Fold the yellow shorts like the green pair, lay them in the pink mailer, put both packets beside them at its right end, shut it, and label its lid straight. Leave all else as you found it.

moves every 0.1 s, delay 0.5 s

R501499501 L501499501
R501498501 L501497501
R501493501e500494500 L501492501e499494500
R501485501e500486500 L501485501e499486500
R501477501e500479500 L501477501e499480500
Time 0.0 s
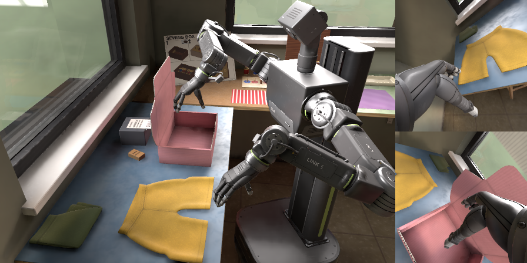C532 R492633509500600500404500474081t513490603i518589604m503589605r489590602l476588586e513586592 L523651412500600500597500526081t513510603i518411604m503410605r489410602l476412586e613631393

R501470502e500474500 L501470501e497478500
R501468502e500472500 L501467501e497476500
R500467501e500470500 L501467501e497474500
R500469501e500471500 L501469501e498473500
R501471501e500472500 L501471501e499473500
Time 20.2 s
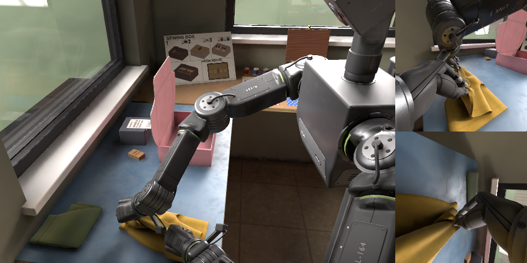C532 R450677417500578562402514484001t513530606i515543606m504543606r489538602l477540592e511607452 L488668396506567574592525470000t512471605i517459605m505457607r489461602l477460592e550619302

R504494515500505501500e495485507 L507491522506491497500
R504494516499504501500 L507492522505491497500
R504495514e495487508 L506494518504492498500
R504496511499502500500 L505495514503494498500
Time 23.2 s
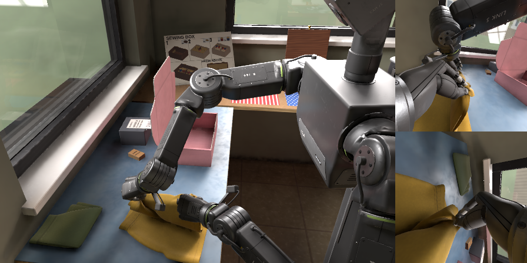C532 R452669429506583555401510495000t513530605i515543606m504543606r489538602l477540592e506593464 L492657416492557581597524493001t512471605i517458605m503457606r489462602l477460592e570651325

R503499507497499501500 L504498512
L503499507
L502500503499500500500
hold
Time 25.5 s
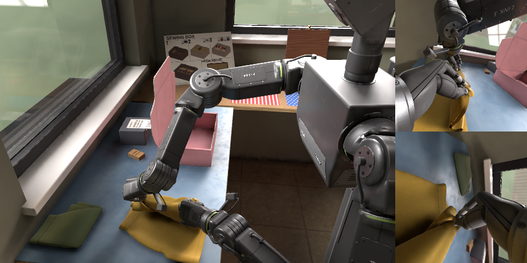C532 R452672430503583556401509493000t513530605i515543606m504543606r489538602l477540592e506594465 L493663416493551586598521496000t512471605i517458605m503457606r489462602l477460592e573652325

R500509491505501499500 L498515483508499498500t502480493i496511495m501507497
R500509491505501500500 L498515483508499498500t503478491i497513494m501507496
R500508492505500500500e510518478 L499514484507499498500t505476490i500515493m501508495
R501506492504500500500 L499513486506499498500t505474489i500516493m501509495
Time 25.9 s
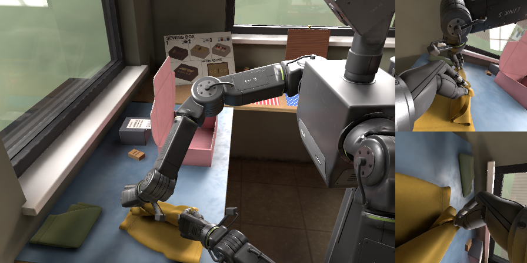C532 R451674426505579561401510495000t513530605i515543606m504543606r489538602l477540592e508598457 L493668411493543590598519499000t512470605i518458606m503457606r489462602l477460592e573649320

R501504495503500500500 L500509489
R501503497 L501506493503499499500
Lt504477491i498514494m500508496
R501500500501500500500 Lt503484495i498510496m499506497
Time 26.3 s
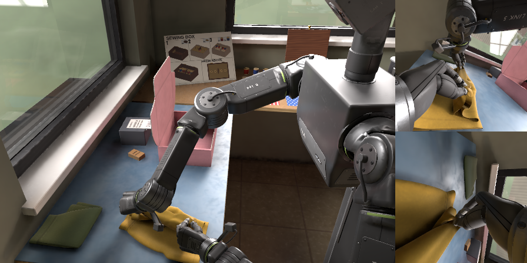C532 R451677423507575565401511497000t513530605i515543606m504543606r489538602l477540592e510604451 L492672406493534594599517502000t510470605i516458605m503456607r489462602l477460592e568643314

Lt503486495i499509496
L502500500
hold
Lt503484495
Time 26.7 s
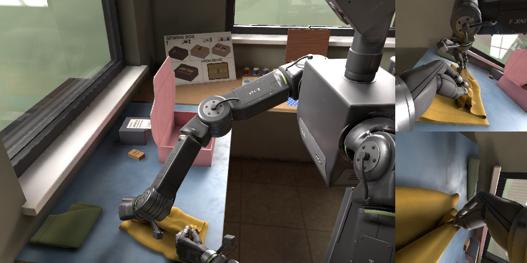C532 R451679421507573568401512498000t513530605i515543606m504543606r489538602l477540592e512607445 L491676402492529595599515504000t511470605i518459605m504456606r489462602l477460592e565640312

Lt503481494i497510496m501507497
Rt502520492i501491496m500497497r499504501l498504500 Lt503479492i496512495m501508496
Rt500503497i502506500m500509499r499513502l497514501 Lt503477491i496513494
Rt500489499i502518500m500516500r499519501l499523500 Lt504475489i496514493m502509495
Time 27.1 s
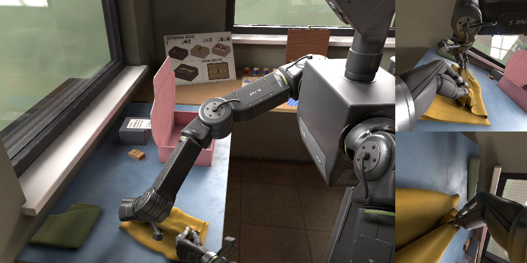C532 R451679421507572569401512498001t513530605i515543606m504543606r489538602l477540592e513608444 L491676402492528596599515504000t511471605i519460605m502456606r489462602l477460592e565640312

Rt499485499i501517500m500518500r500517500l501518500 Lt504474489i494513494
Rt499484500i501515499m500514500r501510499l502510499 Lt504479492i496512495m501508496
Rt500492500i500507499m500506499r501508499l501505499 Lt503486495i498509496m500506497
Rt500498500i500503500m500502500l501503499 Lt503486496
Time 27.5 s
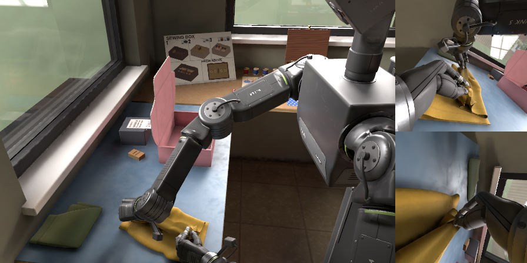C532 R451679421507572569401512498001t513530605i516544606m503544606r489541602l476542592e513608444 L491676401492528596599515504000t511470605i521460605m502456607r489462602l477460592e565640312

hold
hold
Ri500499500
R501498500499500500500
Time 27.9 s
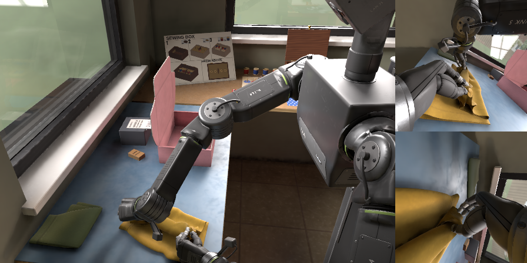C532 R451679421507572569401512498034t512516604i518562605m503563605r489559602l476563592e513608444 L491676401492528595599515504000t511470605i520459605m503457606r489462602l477460592e565640312

R500497499497500501500e499502504
R499495498495500501500 L501499500
R498493496492500501500 L501499499500500499500
R496491495490500501500e496499513 L502499496
R495491493489499502500 L502499494501500498500
R494491493489499502500 L502499491501500498500
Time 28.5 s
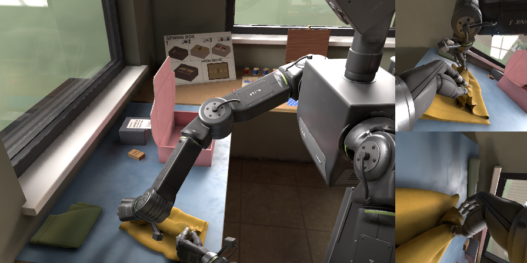C532 R451679421507572569401512498036t513515604i518563605m503564605r489564602l477565591e513608444 L491676401492528595599515504000t511469605i518458606m503457606r489462602l477460592e565640312

R495490493489499502500e497500511 L502499490501500497500
R495490493490499502500 L502500489501500497500
R496491493490500502500 L502500490501499497500
R496492495491500501500 L502500491
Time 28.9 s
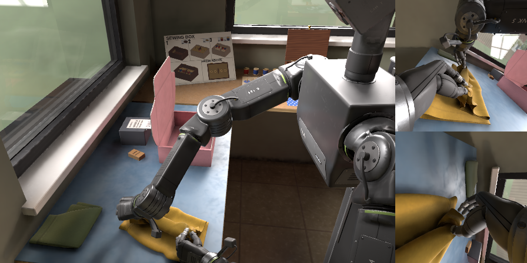C532 R450677419506577564401511497036t513515604i518563605m503564605r489564602l477565591e512607447 L492676401492529595599514504000t511469605i518458606m503457606r489462602l477460592e565639311

R497494496492500501500 L502500493
R499495498 L502500496501500499500
R500497499
hold
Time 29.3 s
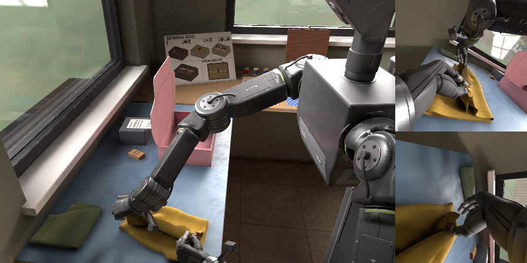C532 R448675416504584554401509495036t513515604i518563605m503564605r489564602l477565591e511607452 L492676398493528596599511504000t511469605i518458606m503457606r489462602l477460592e565637309

hold
hold
Lt503488496i499508497m500504498r500499500l499499500
Lt502497498i500499500m500496499r499492501l498492501
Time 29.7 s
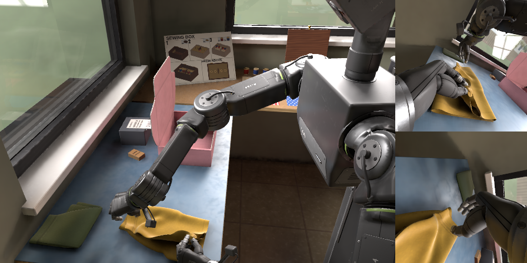C532 R447673414503588547400507494036t513515604i518563605m503564605r489564602l477565591e510606454 L492676395492527596599509505000t511469605i518458606m503457606r489462602l477460592e565635307

Lt502509500i500486501m500490499r498480501l497480501
Lt502515499i500481500m500480500r500475501l500477500
Lt501516500i499483500m500484500r500484500l501484499
Lt500509500i499490499r502492499
Lt500503500r501498499l501497499
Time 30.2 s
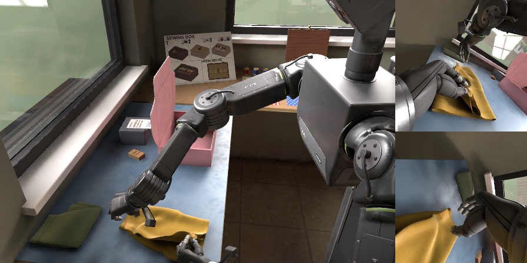C532 R447673414503589546400507494036t513515604i518563605m503564605r489564602l477565591e510606454 L492677395493526596599509505000t511469605i518457606m503456606r489461602l477460592e565635307

L501499501
hold
hold
hold
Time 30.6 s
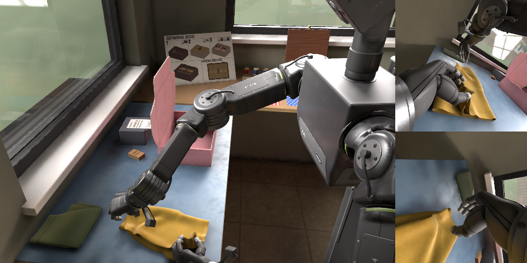C532 R447673414503589546400507494036t513515604i518563605m503564605r489564602l477565591e510606454 L492677395493526596599509505032t513483605i518439606m503438606r488438603l476437592e565635307

hold
L501499499499500500500
R500499503498500500500 L501497495498500501500
R499498505496501501500 L501495488496500501500
R498497507493502501500e496494513 L500491479493501502500
R497497509490503502500 L499489473490501502500
R496497512488503502500 L498486470488502503500
R496497512487504502500 L498485471487502503500
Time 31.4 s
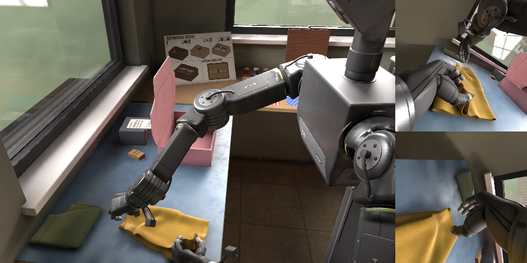C532 R447673414503589546400507494036t513515604i518563605m503564605r489564602l477565591e510606454 L492676394493527596599509505036t513485605i517437605m503436606r489437602l477435592e565635307

R496496513486504502500 L499483473486502503500
R496496513486504502500 L499482476486502502500
R496496513486504502500 L498481479485502502500
R496496513486504501500 L498481482485503502500
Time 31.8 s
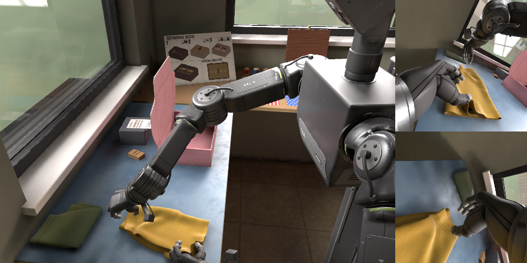C532 R446672415503592539400505495036t513515604i518563605m503564605r489564602l477565591e509605458 L492674388493534594599511504036t513485605i517437605m503436606r489436602l477435592e566631303

R495497513486504501500 L497480484485503502500
R495497512486504502500 L497481487486503502500
R496497512487504502500 L498482490486502502500
R497497511489503502500 L499484493488502502500
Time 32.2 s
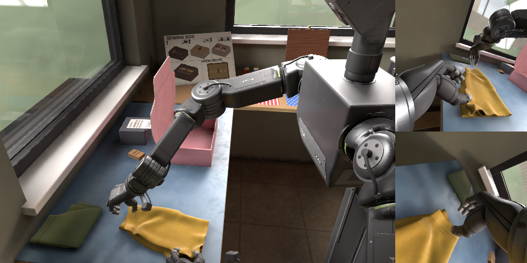C532 R444672419502597525400502499036t513515604i518563605m503564605r489564602l477565591e508604466 L491670379494547588599514500036t513485605i517437605m503436606r489436602l477435592e567622297

R498497509491502501500 L501486496490502501500
R499498506493502501500 L501489498493501501500
L502493500496501500500
L501497501
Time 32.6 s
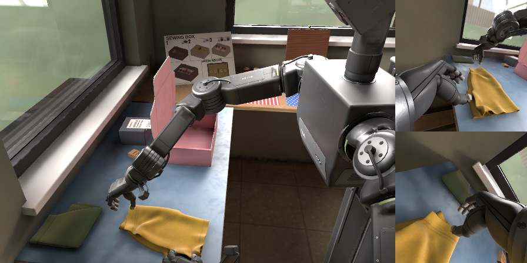C532 R442671422501599511400501503036t513515604i518563605m503564605r489564602l477565591e509604474 L490664373495561579599516494036t513485605i517437605m503436606r489436602l477435592e566613292

hold
hold
hold
hold
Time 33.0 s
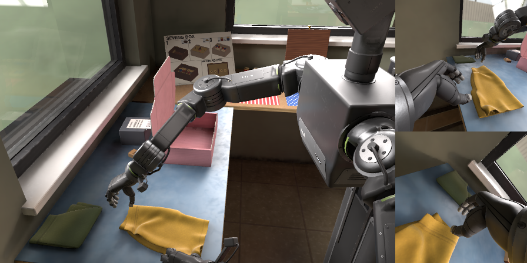C532 R441670424500600501400500506036t513515604i518563605m503564605r489564602l477565591e510604480 L490661371495569573598516491036t513485605i517437605m503436606r489436602l477435592e566607291

hold
hold
L501499502
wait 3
R504497504500499500500 L501500503499500500500t500502500i500498500m500498500r500497500l500497500
R507495508 L499500504498500500500
R511492516500498500500 L496500506496500501500t500502500r500498500
R516489522500498500500 L493499507495500501500i500499500
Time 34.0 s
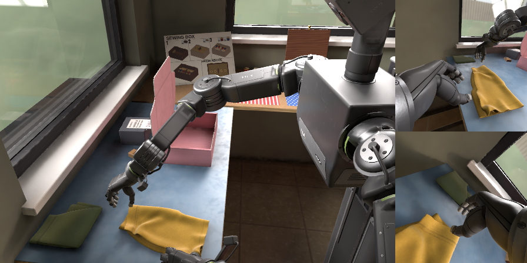C532 R441670424500600500400500506036t513515604i518563605m503564605r489564602l477565591e510605481 L490660371496569572598516490036t513485605i517437605m503436606r489436602l477435592e565607290

R522487529500497500500 L490499510494501501500
R527486533500496500500 L487499512492501500500
R530486536500496499500 L484499515491501500500
R531486537500496499500 L481498517489501500500
R532488537500496499500 L478498519488500500500
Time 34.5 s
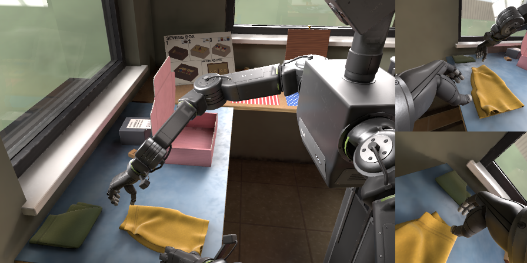C532 R442669426500600500400500505035t513515604i518563605m503564605r489564602l477565591e510604484 L489660372496570571598516490039t512486605i517435605m503434606r489434602l477432592e565608291

R533490537500496499500 L475498521487500500500
R534491538 L473498524485500500500
R536491539500497499500 L470498528484501500500
R536492538500497499500 L469499531483501500500
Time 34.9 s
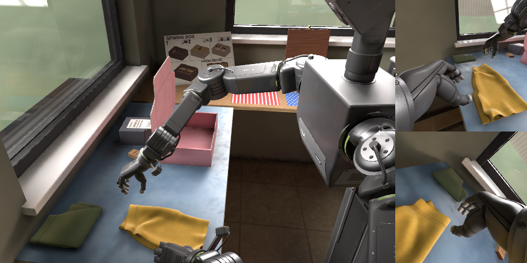C532 R450665435499600500400499502035t513515604i518563605m503564605r489564602l477565591e514601497 L485661375496576565598515488040t513487605i517435605m503434606r489434602l477432592e560610293

R536493537500497499500 L468500533483501500500
R537494535 L469501535483500500500
R537494534500498500500 L471501538483500500500
R535496531500498500500 L471504541483500500500
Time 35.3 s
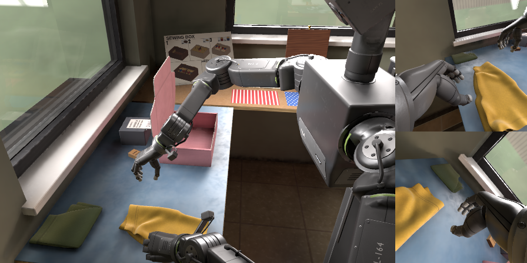C532 R459662446499600500400499498035t513515604i518563605m503564605r489564602l477565591e521598511 L477661381497584555598513486040t513487605i517435605m503434606r489434602l477432592e551613299

R531499527 L471506543483500499500
R524501521 L471509545483499499500
R517501515501499499500 L472512545483499499500e465496566
R511500508 L474515544485499499500
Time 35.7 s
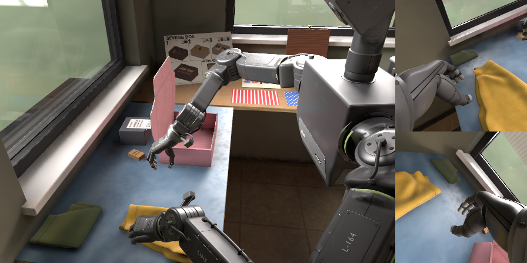C532 R470660458500600500400500495035t513515604i518563605m503564605r489564602l477565591e532596523 L467661390498592539598509482040t513487605i517435605m503434606r489434602l477432592e537615310

L476517541486500500500
R503499501 L480519536489500501500
L485521530491500501500
L490522523494500501500
